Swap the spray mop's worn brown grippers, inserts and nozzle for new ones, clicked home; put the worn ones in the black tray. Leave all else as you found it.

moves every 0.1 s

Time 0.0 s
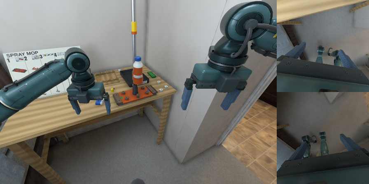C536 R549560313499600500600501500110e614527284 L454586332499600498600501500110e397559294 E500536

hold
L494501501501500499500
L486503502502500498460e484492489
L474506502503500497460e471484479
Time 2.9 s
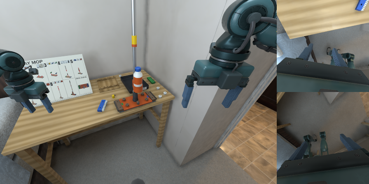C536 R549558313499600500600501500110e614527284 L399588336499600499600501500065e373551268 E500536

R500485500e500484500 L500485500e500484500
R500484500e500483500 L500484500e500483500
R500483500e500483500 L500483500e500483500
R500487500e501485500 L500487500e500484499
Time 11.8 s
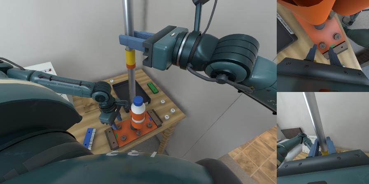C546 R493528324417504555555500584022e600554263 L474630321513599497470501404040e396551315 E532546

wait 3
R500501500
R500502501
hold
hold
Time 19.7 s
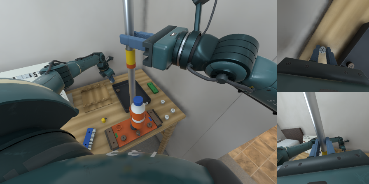C546 R493528324416504555555500584021e600554263 L451640415517597520574501433023e427565333 E532546

L500490500500501500500
L501478496500503500500
L502469484499510501500
L505467468497519503500
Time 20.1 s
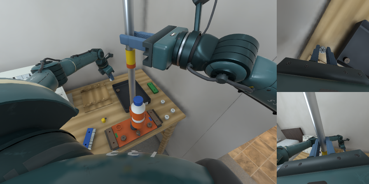C546 R493528324416504555555500584021e600554263 L451632412517597519569502428023e421562331 E532546

L511473451496526504500
L517481439495528504500e465482482
L521490435495528503500e472484484
L523496435495526502500e480487488
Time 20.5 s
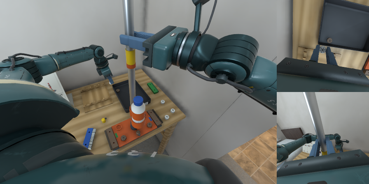C546 R493528324416504555555500584021e600554263 L457623389516598508537501407023e406555324 E532546

L524502436495524502500e485493489
L523505436495522501500e489496491
L523508437496521500500
L522509437497519499500
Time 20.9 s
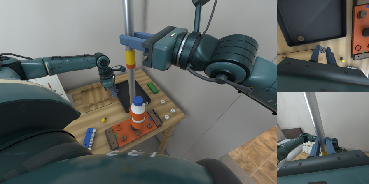C546 R493528324416504555555500584021e600555263 L467624362515599497505496400023e401552320 E532546

L520510438498517497500
L518510437499516496500
L514511440501515495500
L510510445502513494500
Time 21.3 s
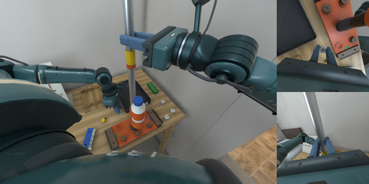C546 R493528324416504555555500584021e600555263 L474628339518598493484496401023e397551316 E532546

L505508456501509494500
L502507468501506495500
L501506481501504497500
L500504489501502498500
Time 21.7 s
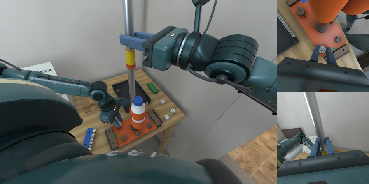C546 R493528324416504555555500584021e600555263 L476632322524597493471501404023e394550313 E532546

L500502495500501499500
hold
hold
hold
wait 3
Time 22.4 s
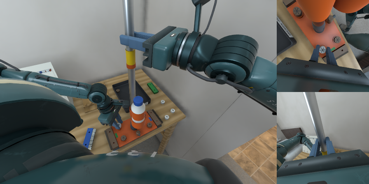C546 R493528324416504555555500584021e600555263 L476632321525597493470501405023e394549313 E532546

L499504500
L498508500
L498510500
L499509499
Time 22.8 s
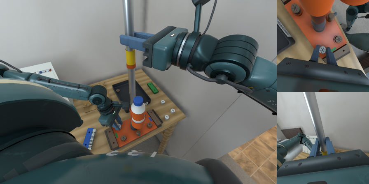C546 R493528324416504555555500584021e600555263 L476635321525597493470501405023e394550313 E532546

L500509499
L500508500
L500507500
hold
hold
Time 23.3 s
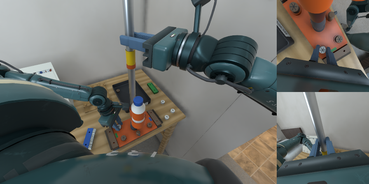C546 R493528324416504555555500584021e600555264 L476636321525597493470501405023e394551313 E532546

L500504500
L500501500500500500515
L500501500500500500514
L500500500
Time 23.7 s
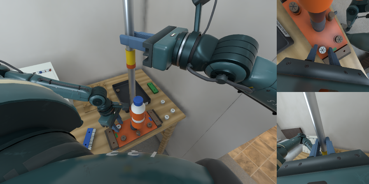C546 R493528324416504555555500584021e600554263 L476636320525597493470501405037e394551313 E532546

hold
L500498500
L499491501
L497483504499499501500
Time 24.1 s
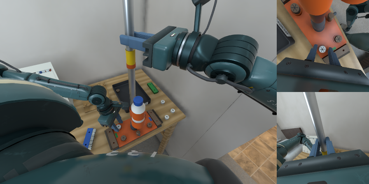C546 R493528324416504555555500584021e600555263 L475634321525597493470501404037e394550313 E532546

L498478515496492503500
L502477526493483505504
L508481533490474509500
L513487534488469511500
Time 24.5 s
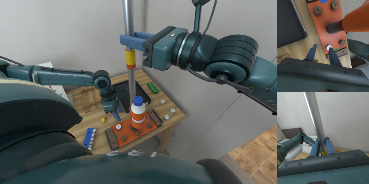C546 R493528324416504555555500584021e600555263 L476626330520597489493490401041e396550315 E532546

L518492532488467513500e531521526
L522496527489467514500e536520527
L526498522490467516500e542520527
L528500517491467517500
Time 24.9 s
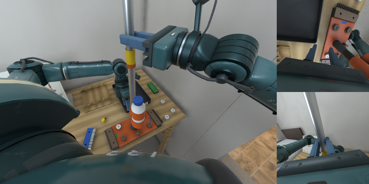C546 R493528324416504555555500584021e600554263 L485623341507598479543478413041e411559326 E532546

L531503511493467518500
L533505505494468518500
L533508498497469517500
L531511491499471515500
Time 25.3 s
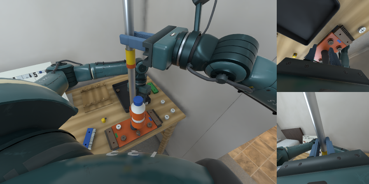C546 R493528324416504555555500584021e600554263 L500625343493595470586491449041e431566334 E532546

L523511486502478511500
L515509485504484507500
L507507488504490503500
L503504491502495501500
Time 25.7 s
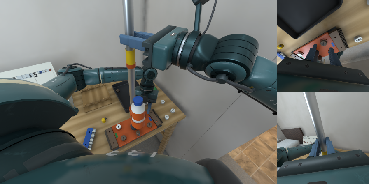C546 R493528324416504555555500584021e600554263 L506628337490596472595501469041e439569334 E532546

L500502496501498500500
L500501498
hold
hold
hold
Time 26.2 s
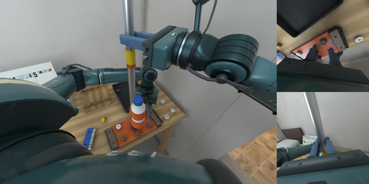C546 R493528324416504555555500584021e600554263 L506629336490596473595501470041e438570334 E532546

L500508500500500500496
L499515499
L499517498
L500514498
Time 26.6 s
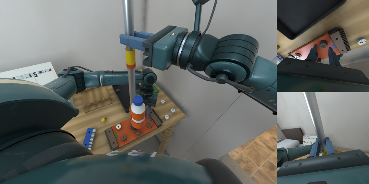C546 R493528324416504555555500584021e600554263 L506633336490596473595501469037e438571333 E532546

L500509498
hold
hold
L500500500500500500464
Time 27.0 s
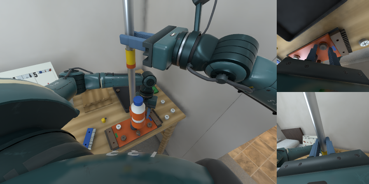C546 R493528324416504555555500584021e600554263 L506636335490596473595501469037e438572333 E532546

hold
hold
hold
hold
hold
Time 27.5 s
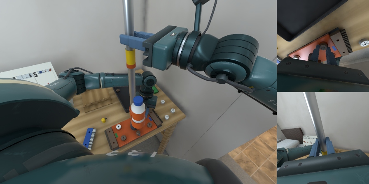C546 R493528324416504555555500584021e600554263 L506636335490596473595501469023e438572333 E532546

L501495500e499495502
L501489501
L497483506
L492482512501499501500
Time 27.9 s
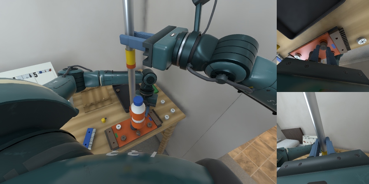C546 R493528324416504555555500584021e600554263 L505632336490596473595501469023e438570334 E532546

L484482522503499501500
L478484531505500501500
L472492539510500500500
L470503542515499498500
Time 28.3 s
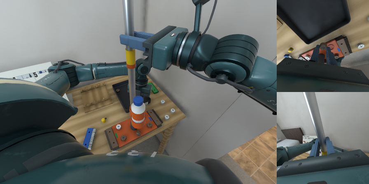C546 R493528324416504555555500584021e600554263 L497626348490598481595504470023e431565334 E532546

L474517534520499494500
L481526524522500491500
L488526514519500492500
L493521507513500494500
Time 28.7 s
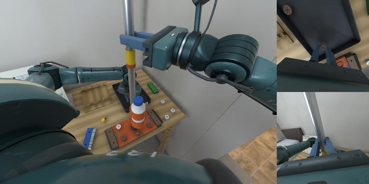C546 R493528324416504555555500584021e600554263 L488633359499600506596503472023e419564329 E532546

L497512502507500496500
hold
L500500500
hold
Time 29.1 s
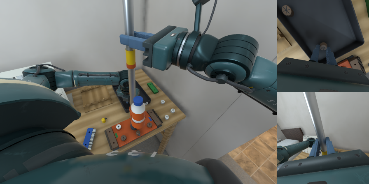C546 R493528324416504555555500584021e600554263 L487638360503599515596501472023e416565327 E532546

L500500500500500500515
L500500500500500500513
hold
hold
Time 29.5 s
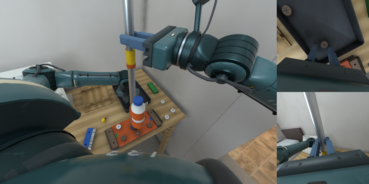C546 R493528324416504555555500584021e600554263 L487637360503599515596501472036e416565327 E532546

L500499500
L499491500
L501481500500499500500e498490503
L509473501497494498500
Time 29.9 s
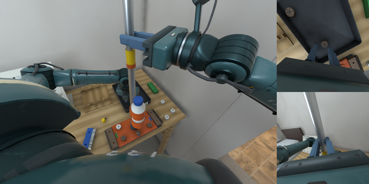C546 R493528324416504555555500584021e600554263 L487633360503599516596501473036e416563328 E532546

L521472501494487496505
L535478503490478495500
L545486504488472494500
L550494503487469494500
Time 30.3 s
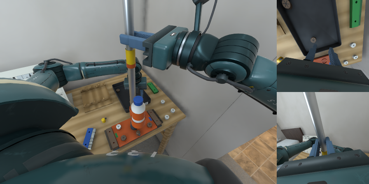C546 R493528324416504555555500584021e600554263 L501624361508600504600492502041e426564333 E532546

L552499502487468494500
L552504503487469496500
L550508504486469497500
L545513503487472498500
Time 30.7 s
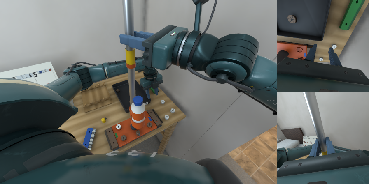C546 R493528324416504555555500584021e600554263 L523625362515598489587492549041e446570336 E532546

L539517503489476499500
L529517503492483499500
L520514503494488499500
L511510502497493500500
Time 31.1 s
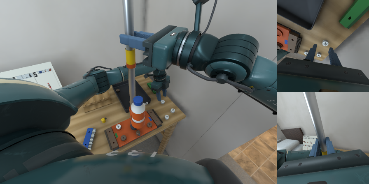C546 R493528324416504555555500584021e600554263 L535631363520596481571499570041e461573334 E532546

L507505502499496500500
L503502501
hold
L499501500500500500500
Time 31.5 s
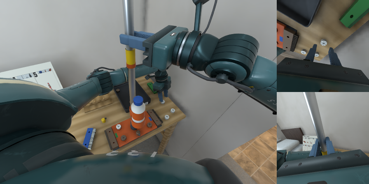C546 R493528324416504555555500584021e600554263 L538632363521596480568501574041e464573334 E532546

Le500496502
hold
hold
hold
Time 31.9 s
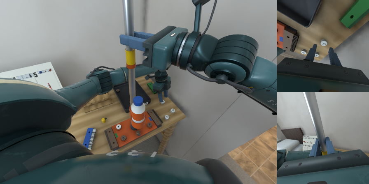C546 R493528324416504555555500584021e600554263 L538633363521596480567501574041e463573334 E532546

L501507501500500500496
L502514500
L503517499
L502515498
